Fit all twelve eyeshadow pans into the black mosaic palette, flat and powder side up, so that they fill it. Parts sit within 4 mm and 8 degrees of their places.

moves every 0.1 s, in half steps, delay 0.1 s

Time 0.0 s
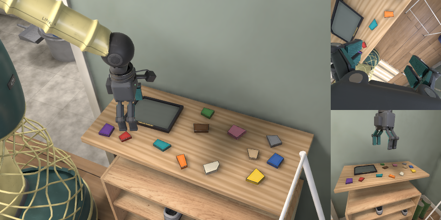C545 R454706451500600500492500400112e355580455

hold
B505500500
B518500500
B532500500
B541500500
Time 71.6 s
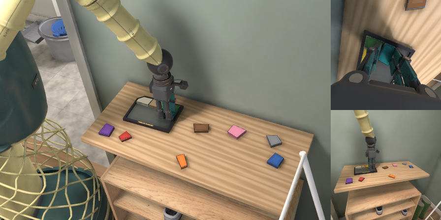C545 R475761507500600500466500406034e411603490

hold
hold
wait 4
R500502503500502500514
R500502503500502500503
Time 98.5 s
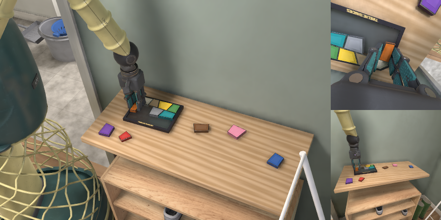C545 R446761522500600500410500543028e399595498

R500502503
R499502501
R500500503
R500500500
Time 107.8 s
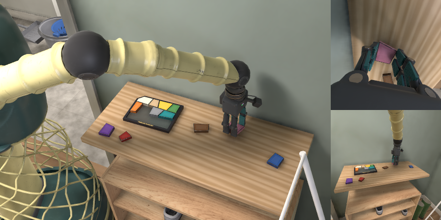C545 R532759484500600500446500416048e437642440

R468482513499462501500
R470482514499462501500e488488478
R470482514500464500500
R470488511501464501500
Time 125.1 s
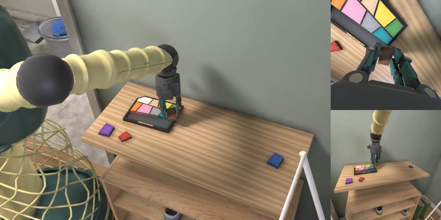C545 R479751498500600500600500495035e421634410

R479498506500538500500e493480510
R477498508500538500500
R480500508500534500500
R487500504500522500500
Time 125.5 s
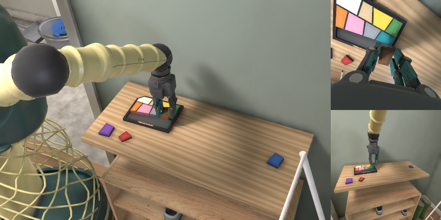C545 R474751499500600500594500467035e420630413

R496498501
hold
hold
R491500505500516500500
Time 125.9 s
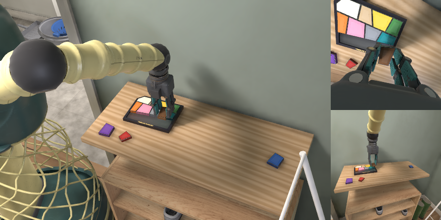C545 R473751500500600500592500461035e419628414

R483500508500532500500e494484511
R477500508500538500500
R479500506500538500500
R480500508500538500500
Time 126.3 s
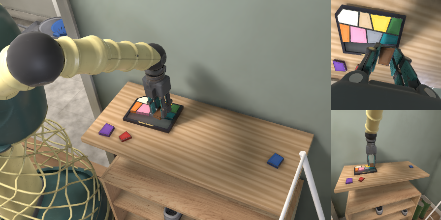C545 R469751501500600500581500441035e418625416

R480500508500538500500e494480517
R479500506500538500500
R480500505501538501500
R479502506500538503500
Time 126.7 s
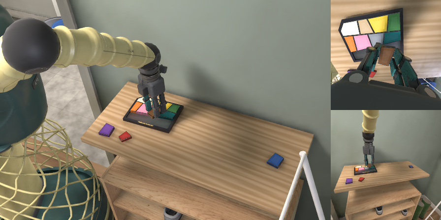C545 R465751502500600500561500421035e416619421

R478504509499538501500e492476527
R478504509500538500500
R479504506500538500500
R479504506500538500500e492476529
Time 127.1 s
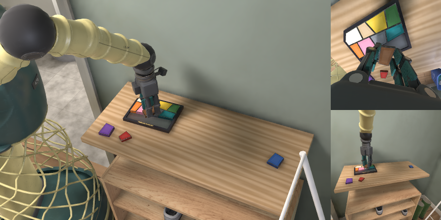C545 R460752504500600500535500406035e414614427

R477504508500538500500
R477506508500538500500
R477506508500538500500e490476536
R476508509500538500500
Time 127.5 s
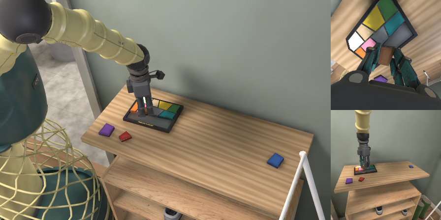C545 R455753505500600500507500400035e412609434

R476508509500538500500e490478539
R473510509500538500500
R474510507500538500500
R477510508500534500500
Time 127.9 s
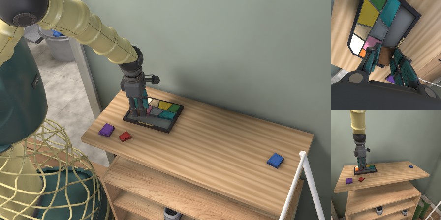C545 R450755507500600500478500402035e410604443

R479510506500528500500e494488535
R483510505500522500500
R487510504500516500500
R491508502
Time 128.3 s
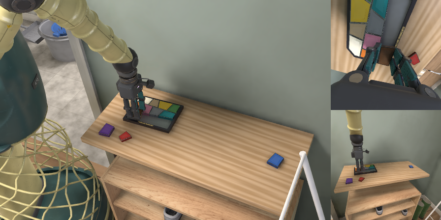C545 R446758508500600500459500409035e409600452

hold
hold
hold
hold
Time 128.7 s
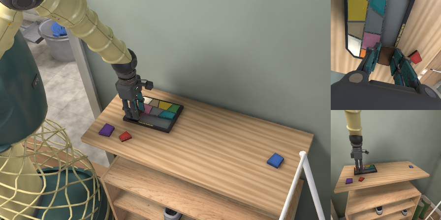C545 R445758508500600500457500410035e409600454

R498502504
R498504504
R497504503
R497504503
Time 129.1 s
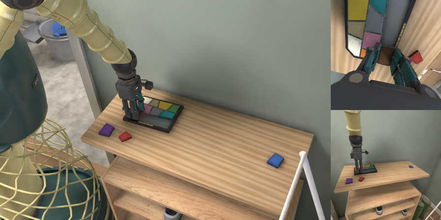C545 R445759509500600500457500410035e409600455

hold
R500502500
R500502500
R500504500
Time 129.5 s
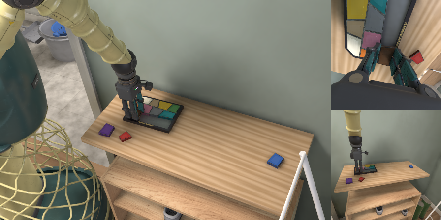C545 R445760509500600500457500410035e409600456

hold
R500502500
R500502500
R500502500
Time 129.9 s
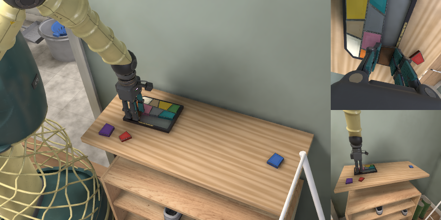C545 R445760509500600500457500410035e409600456

hold
hold
R499500501
hold
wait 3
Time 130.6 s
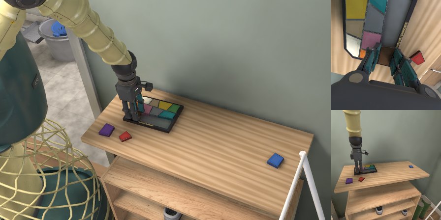C545 R445761509500600500457500410035e410601457

R500500503
hold
R500500503500498500500
hold
R499502501
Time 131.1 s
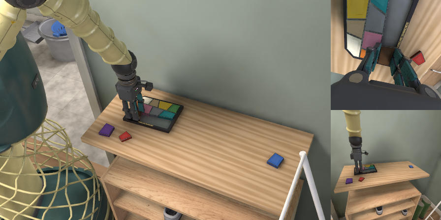C545 R445761510500600500458500409035e410601457

hold
R499502501
hold
R499500499
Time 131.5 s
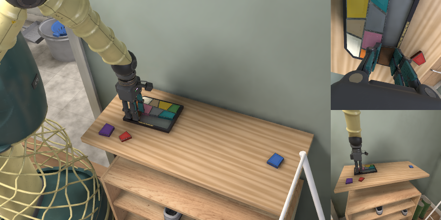C545 R444761510500600500458500409035e410601457

R497500500
hold
hold
hold
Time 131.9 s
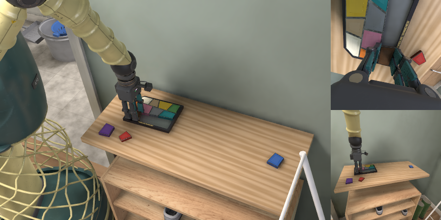C545 R444761510500600500458500409035e410601457

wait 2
R499500501500500500514
R499500501500500500503
R500500500500500500509
hold
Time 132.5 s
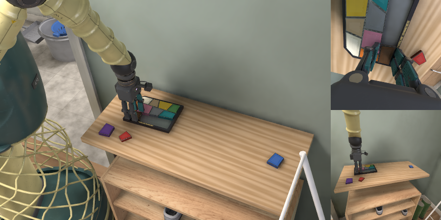C545 R444761510500600500458500409042e410601458

hold
hold
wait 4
R504482499500502500500
R514464492500504500500e486492461
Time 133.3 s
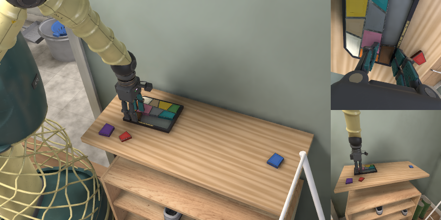C545 R444761510500600500458500409045e410601457

R539460478500506500500
R565466465500506500506
R580476459499506501500e508522438
R583482457499506501500
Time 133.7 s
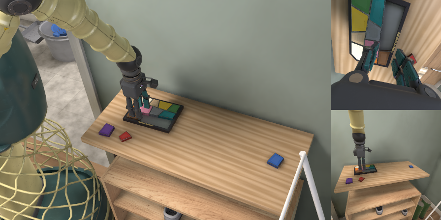C545 R452754505501600500455501411048e408600447

R583488457500506500500
R582490460501504499506
R582492460500504500500e519530464
R582492460499504499500
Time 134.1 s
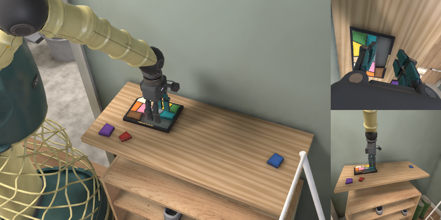C545 R470751496500600501451500413057e411607436

R584494458499504499500e520532474
R582494460499504499504
R582496460
R584498461499504499500e525536483
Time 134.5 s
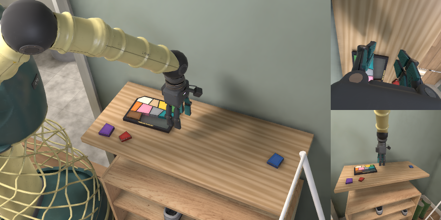C545 R488749486499600500449500414061e416614430

R582500460499506499500
R584502458
R583504457501504499500
R581504458501506499500e529546493
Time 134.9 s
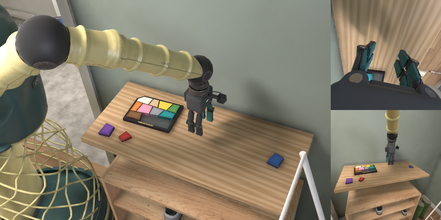C545 R507749477499600500446500416061e422623427

R581506458499506499500
R582508460499506499500e532550503
R582512462
R582514460500504497500
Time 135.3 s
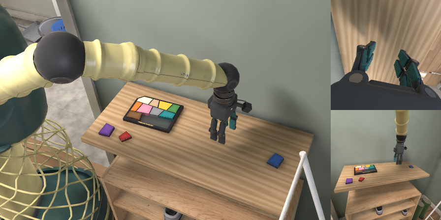C545 R524750468499600500442500418061e429634426

R581516458500506497500e535560511
R581516461499506499500
R582520462499506499500
R581522464e537580523
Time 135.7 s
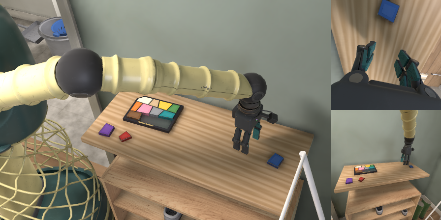C545 R542754458499600501439500420061e437647429

R574522465499504499500
R562520470499504499500
R546514479499504496500
R532508487
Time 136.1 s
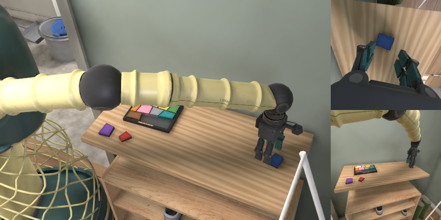C545 R558758450499600501437500422061e445665435

R517502495
hold
hold
hold
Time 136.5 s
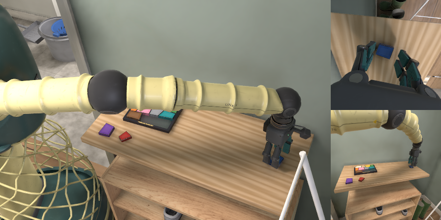C545 R562760449500600500436500423061e446670438

hold
hold
R501508504500502500500
R503518506
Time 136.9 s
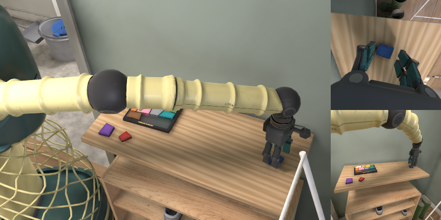C545 R562759449500600500436500423061e446670438

R503524506500502500500
R500522503
R499514501
hold
